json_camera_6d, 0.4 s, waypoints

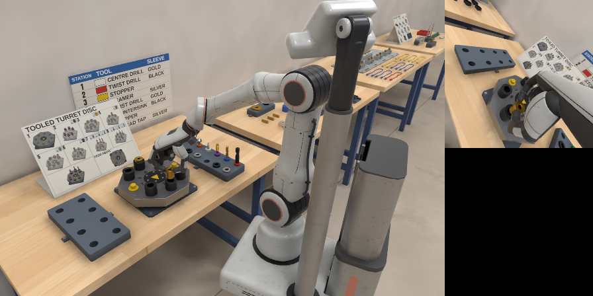R -196 88 1286, -2 85 53, -98 -12 16, 14, tips 27 43 155, 28 91 156, 9 64 89, -14 61 79, -31 60 72. Base. Camera 855, 1 -87 -50
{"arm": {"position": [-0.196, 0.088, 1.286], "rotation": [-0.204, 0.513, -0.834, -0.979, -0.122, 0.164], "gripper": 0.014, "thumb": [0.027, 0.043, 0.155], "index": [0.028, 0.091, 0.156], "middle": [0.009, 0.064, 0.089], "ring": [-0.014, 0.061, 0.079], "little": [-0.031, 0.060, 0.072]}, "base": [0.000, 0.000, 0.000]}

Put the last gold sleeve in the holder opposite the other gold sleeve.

{"arm": {"position": [-0.194, 0.102, 1.294], "rotation": [-0.204, 0.521, -0.829, -0.979, -0.129, 0.160], "gripper": 0.000, "thumb": [0.030, 0.067, 0.143], "index": [0.030, 0.068, 0.143], "middle": [0.009, 0.064, 0.089], "ring": [-0.014, 0.060, 0.080], "little": [-0.030, 0.059, 0.073]}, "base": [0.000, 0.000, 0.000]}
